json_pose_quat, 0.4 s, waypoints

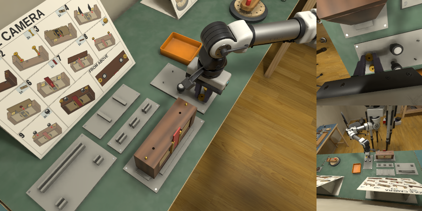R 647 55 17, 0 0 -100, 94 34 0, 21. Camera 381 416 636, 43 -31 -85, -58 -81 1
{"arm": {"position": [0.647, 0.055, 0.017], "rotation": [0.002, -0.574, -0.819, 0.000], "gripper": 0.021}}

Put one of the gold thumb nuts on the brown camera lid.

{"arm": {"position": [0.648, 0.056, 0.028], "rotation": [0.002, -0.570, -0.822, 0.000], "gripper": 0.015}}
